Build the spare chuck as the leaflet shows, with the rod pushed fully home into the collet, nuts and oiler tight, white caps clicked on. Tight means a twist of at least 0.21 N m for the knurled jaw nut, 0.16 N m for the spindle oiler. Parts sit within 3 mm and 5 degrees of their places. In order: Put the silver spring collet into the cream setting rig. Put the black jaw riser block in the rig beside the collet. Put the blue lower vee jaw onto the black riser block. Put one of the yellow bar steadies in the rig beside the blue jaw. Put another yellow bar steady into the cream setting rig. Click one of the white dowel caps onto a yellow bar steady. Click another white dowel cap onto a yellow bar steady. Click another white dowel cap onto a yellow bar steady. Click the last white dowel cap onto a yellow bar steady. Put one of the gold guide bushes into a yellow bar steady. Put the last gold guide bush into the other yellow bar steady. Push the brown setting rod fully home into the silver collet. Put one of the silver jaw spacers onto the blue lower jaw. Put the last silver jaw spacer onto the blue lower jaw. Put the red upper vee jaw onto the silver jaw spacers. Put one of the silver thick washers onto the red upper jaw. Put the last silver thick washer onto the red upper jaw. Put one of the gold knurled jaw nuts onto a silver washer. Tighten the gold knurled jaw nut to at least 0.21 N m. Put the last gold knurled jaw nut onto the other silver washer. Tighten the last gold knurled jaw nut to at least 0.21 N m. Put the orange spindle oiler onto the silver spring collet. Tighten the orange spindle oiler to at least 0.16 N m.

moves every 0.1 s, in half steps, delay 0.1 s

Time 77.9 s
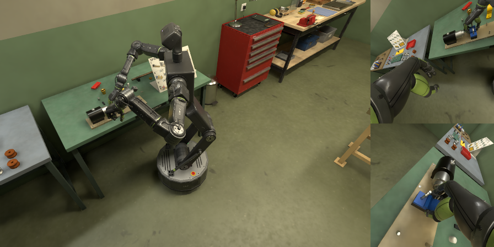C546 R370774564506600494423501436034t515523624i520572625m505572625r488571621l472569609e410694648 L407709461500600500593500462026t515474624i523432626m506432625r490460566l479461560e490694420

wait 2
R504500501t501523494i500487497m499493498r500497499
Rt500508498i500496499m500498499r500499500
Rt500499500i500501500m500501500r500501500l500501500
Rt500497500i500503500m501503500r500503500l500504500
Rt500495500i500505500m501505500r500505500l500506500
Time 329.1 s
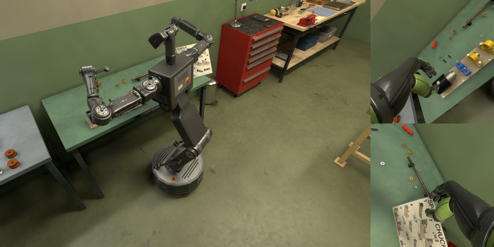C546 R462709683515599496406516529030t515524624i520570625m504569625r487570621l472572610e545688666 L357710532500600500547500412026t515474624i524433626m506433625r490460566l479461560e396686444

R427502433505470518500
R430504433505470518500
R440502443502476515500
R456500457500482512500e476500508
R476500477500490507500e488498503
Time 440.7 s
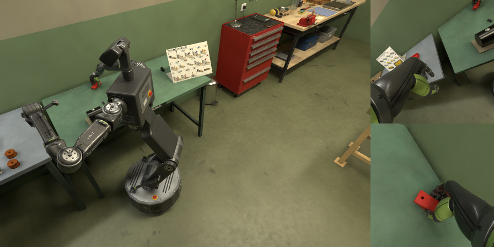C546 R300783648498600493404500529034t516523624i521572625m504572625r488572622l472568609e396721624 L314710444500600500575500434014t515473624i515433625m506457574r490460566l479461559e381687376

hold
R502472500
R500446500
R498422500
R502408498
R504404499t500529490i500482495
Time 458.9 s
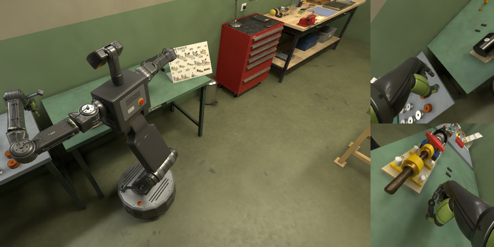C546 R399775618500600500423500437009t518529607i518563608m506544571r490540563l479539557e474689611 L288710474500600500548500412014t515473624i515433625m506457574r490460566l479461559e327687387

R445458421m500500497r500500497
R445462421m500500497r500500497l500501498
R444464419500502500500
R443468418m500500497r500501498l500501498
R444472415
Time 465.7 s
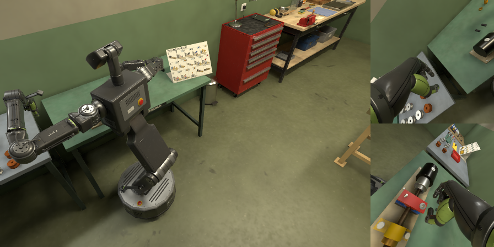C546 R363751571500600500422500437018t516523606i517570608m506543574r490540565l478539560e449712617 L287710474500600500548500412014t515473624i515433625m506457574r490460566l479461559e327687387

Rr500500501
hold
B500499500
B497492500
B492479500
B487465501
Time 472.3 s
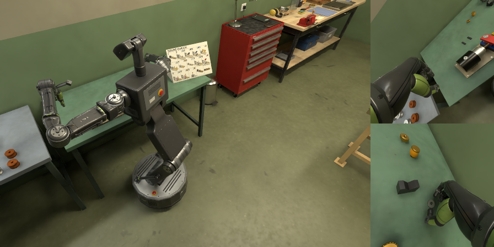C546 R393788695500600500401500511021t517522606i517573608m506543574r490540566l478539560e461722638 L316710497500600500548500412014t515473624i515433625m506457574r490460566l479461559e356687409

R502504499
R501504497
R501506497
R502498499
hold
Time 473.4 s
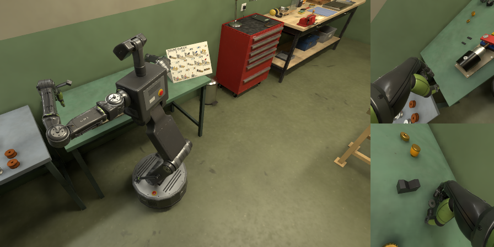C546 R393789695500600500401500511020t517523606i517572608m506543574r490540566l478539560e461722638 L316710496500600500548500412014t515473624i515433625m506457574r490460566l479461559e356687409

Ri501495500
Rt500502500i500495500
Ri500495500
Rt500502500i500495500
Rt500503500i500495500
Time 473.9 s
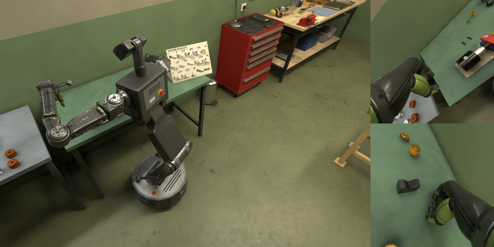C546 R393789695500600500401500511011t517527606i518563607m506543574r490540566l478539560e461722638 L316710497500600500548500412014t515473624i515433625m506457574r490460566l479461559e356687409

Rt500504500i500495500
Rt500501499i500499499
R503500498t501503498i501497498m500500497r500500497l501501498
hold
R502500499t501504499i501495499m500500497r500500497l501500497
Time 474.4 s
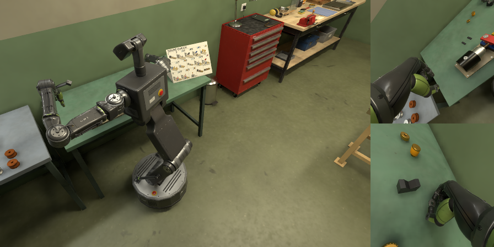C546 R393789695500600500401500511009t518529606i518563608m506543571r490540564l479540558e461722638 L316710496500600500548500412014t515473624i515433625m506457574r490460566l479461559e356687409

Rt500503499m500500497r500500497l500500498
hold
Rm500500497r500500497l500500498
R502494499
R500470493m500500497r500501497l500501498
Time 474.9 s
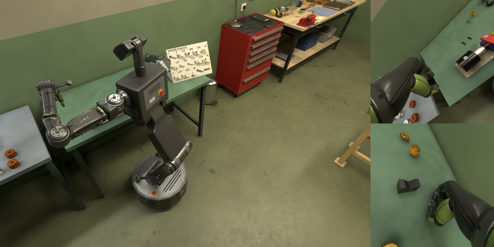C546 R393788695500600500401500511009t518529607i518563609m506544567r490540560l479540555e461722638 L316710497500600500548500412014t515473624i515433625m506457574r490460566l479461559e356687409

R498444485500498500500
R494442452500492500500
R490454417500486500500i501495497m500501499r499501499l500501498
R489468397500484500500
R486472392500482500500
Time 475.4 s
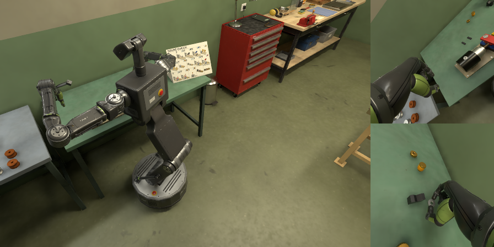C546 R391777679500600501400500502009t518529607i518563608m506544565r490541558l478541552e476716639 L316709496500600500548500412014t515473624i515433625m506457574r490460566l479461559e356687409

R486474392498482501500
R487476393498482501500
R485476394498482501500e517482501
R485476394500482500500e511482503
R487476393500484500500
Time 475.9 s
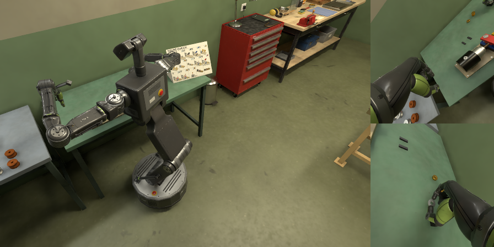C546 R387771650500600501401500485009t518529607i518563608m506544565r490542558l478541552e483711639 L316710497500600500548500412014t515473624i515433625m506457574r490460566l479461559e356687410

R486478392498482501500
R487478393498482501500
R487480393499482498500
R487482393499482498500
R486484392498482501500
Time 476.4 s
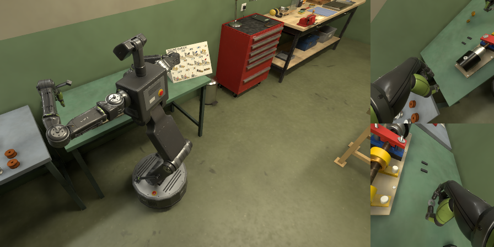C546 R383766620500600500405501469009t518529607i518563608m506544565r490542558l478541552e479714639 L316710496500600500548500412014t515473624i515433625m506457574r490460566l479461559e356687410

R486486392498482501500
R486486392500482500500
R486486392500482500500
R486490392500482500500
R487490393500484500500
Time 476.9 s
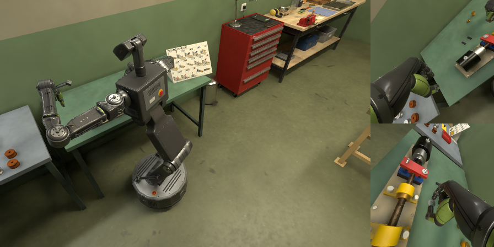C546 R379762590500600500412500453009t518529607i518563608m506544565r490542558l478541552e465723637 L316710496500600500548500412014t515473624i515433625m506457574r490460566l479461559e356687410

R489490392497484499500
R489488392498482501500
R488490395500482500500
R489492408500484500500
R492492428500488500500
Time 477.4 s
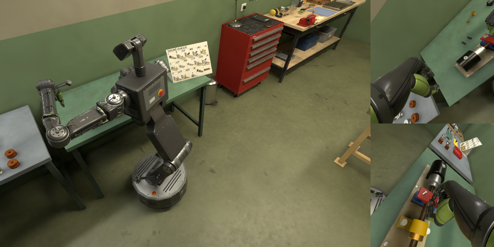C546 R374760560500600500421500439009t518529607i518563608m506544565r490542558l478541552e444733630 L315710496500600500548500412014t515473624i515433625m506457574r490460566l479461559e356687410

R499494459500494500500
hold
hold
hold
hold
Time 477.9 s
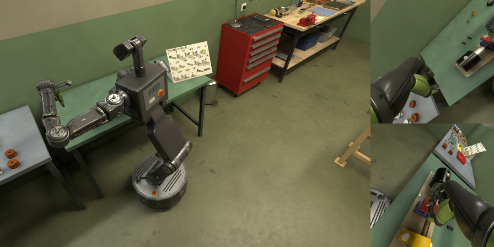C546 R374760557500600500422500438009t518529607i518563608m506544565r490542558l478541552e439734627 L316710496500600500548500412014t515473624i515433625m506457574r490460566l479461559e356687410

hold
hold
hold
hold
R504500502
hold
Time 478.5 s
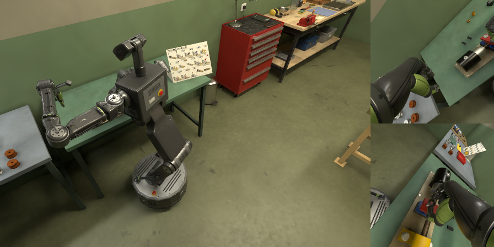C546 R374760557500600500422500438009t518529607i518563608m506544565r490542558l478541552e439734627 L315710496500600500548500412014t515473624i515433625m506457574r490460566l479461559e356687410

hold
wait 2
R502504503
R500508504
R502508503
R504508502
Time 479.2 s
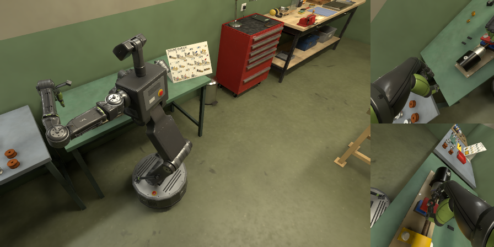C546 R374761557500600500422500438009t518529607i518563608m506544565r490542558l478541552e440735627 L315710496500600500548500412014t515473624i515433625m506457574r490460566l479461559e356687410

R504510502
R503510501
R501510502
R501510502
R503508501
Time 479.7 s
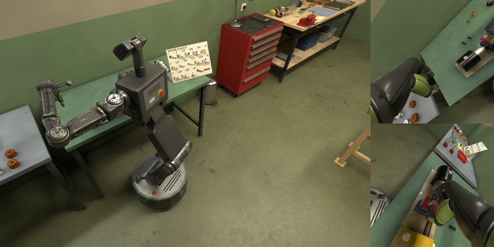C546 R374764558501600500422500437009t518529607i518563608m506544565r490542558l478541552e442736627 L315710496500600500548500412014t515473624i515433625m506457574r490460566l479461559e356687410

R503508501
R503510501
R503508501t498503497i500495498r500501500
R503498501
hold
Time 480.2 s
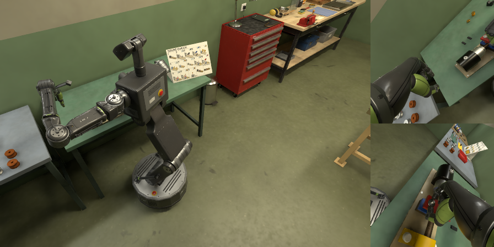C546 R374766557500600500422500438009t518529607i518563608m506544565r490542558l478541552e442736627 L316710496500600500548500412014t515473624i515433625m506457574r490460566l479461559e356687410

hold
hold
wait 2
Rt500502499i501496499
Rt500501499i500498499
Rt500499500i500501500
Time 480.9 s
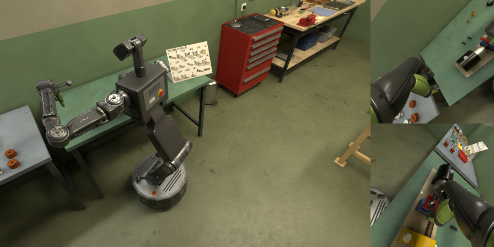C546 R374766557500600500422500438009t518529607i518563608m506544565r490542558l478541552e442736627 L315710496500600500548500412014t515473624i515433625m506457574r490460566l479461559e356687410

Rt499497500i499503500
Rt499495500i499505500
Ri499506500m500499504r500500502l501498502
Rm500500506r500500504l501498503
Rm500499507r500498506l500499502
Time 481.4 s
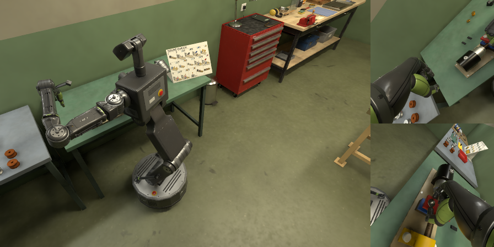C546 R374766558500600500422500438017t517524607i517570608m506544568r490542560l479540554e442736627 L315710496500600500548500412014t515473624i515433625m506457574r490460566l479461559e356687410

R503494501m500500505r500499503l500499505
R503470501m500500503r500500502
R501446506t500496500i500504500m500500502r500500502
R494452536500502500500t499494500i499505500l501500502
R482476571500506500500
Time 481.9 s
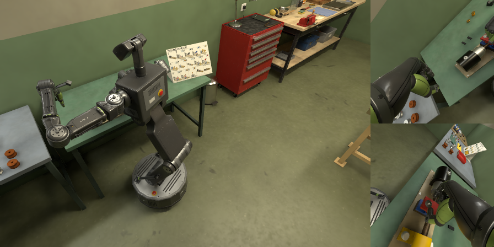C546 R374759559500600500422500438021t517522607i517572608m506543574r490541564l478539559e441732629 L315710496500600500548500412014t515473624i515433625m506457574r490460566l479461559e356687410

R477496593498508501500t500498500r500499501
R477506601498508501500
R475510602500508500500
R472510601500508500500
R474512600500508500500
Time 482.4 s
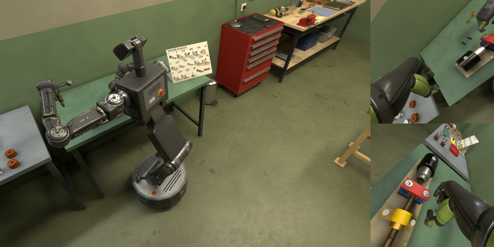C546 R366760588500600499417500444026t517518607i516575608m506543574r490540566l479539560e450726635 L316710496500600500548500412014t515473624i515433625m506457574r490460566l479461559e356687409

R474516600501508502500
R474518600501508502500
R476520599500508500500
R476522599501508502500
R474526597501508502500
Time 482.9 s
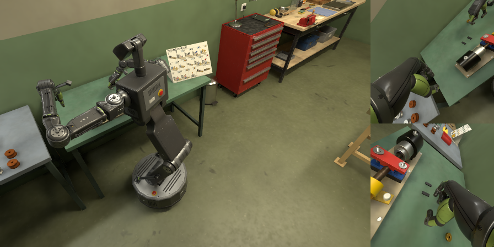C546 R359765612500600499414500450026t517518607i516575608m506543574r490540566l479539560e452725636 L315710496500600500548500412014t515473624i515433625m506457574r490460566l479461559e356687409

R473528595500508500500
R475528594500508500500
R475528594501508502500
R477530593503508501500
R480526580503508501500
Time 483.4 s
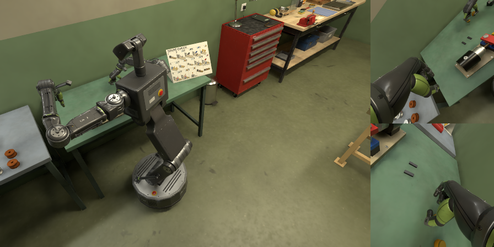C546 R351773639500600499410500456026t517518607i516575608m506543574r490540566l479539560e442725634 L315710496500600500548500412014t515473624i515433625m506457574r490460566l479461559e356687409

R484518563501506502500
R491508536
R499502510
hold
hold
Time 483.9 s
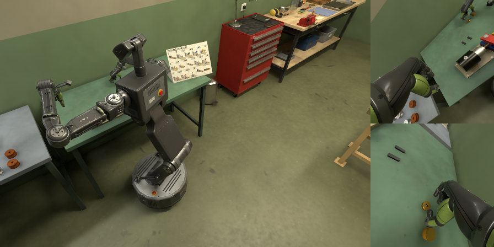C546 R348777651500600499409499459026t517518607i516575608m506543574r490540566l479539560e436724632 L315710496500600500548500412014t515473624i515433625m506457574r490460566l479461559e356687409

hold
hold
R501522502
R501544502502502499500
R502548499
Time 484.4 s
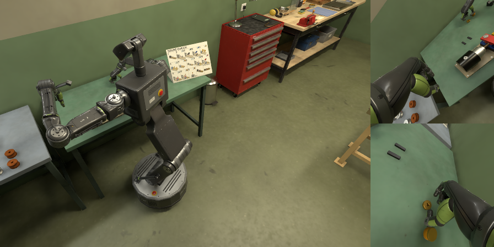C546 R348782651500600500408500460026t517518607i516575608m506543574r490540566l479539560e435726631 L315710496500600500548500412014t515473624i515433625m506457574r490460566l479461559e356687409

R503536501
R503518501
R503504498
hold
R503498501
